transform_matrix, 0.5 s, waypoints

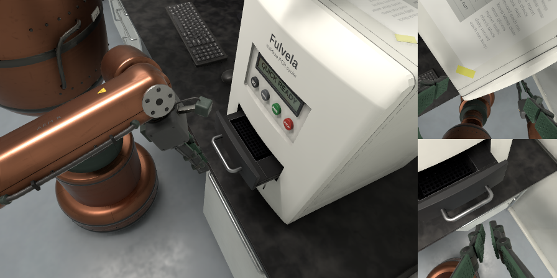R 589 -188 965, 41 11 -91, 47 -88 11, 13. L 644 21 1319, 0 0 -100, 0 -100 0, 138. Camera 692 -489 1497, -16 56 -81, 94 34 5
right matrix: 0.782 0.468 0.412 0.589 0.469 -0.877 0.106 -0.188 0.410 0.110 -0.905 0.965; gripper: 0.013
left matrix: 1.000 0.001 -0.002 0.644 0.001 -1.000 0.000 0.021 -0.002 0.000 -1.000 1.319; gripper: 0.138

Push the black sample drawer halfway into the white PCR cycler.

right matrix: 0.785 0.469 0.406 0.531 0.471 -0.876 0.103 -0.245 0.404 0.110 -0.908 1.029; gripper: 0.080
left matrix: 1.000 0.001 0.000 0.644 0.001 -1.000 0.000 0.021 0.000 0.000 -1.000 1.319
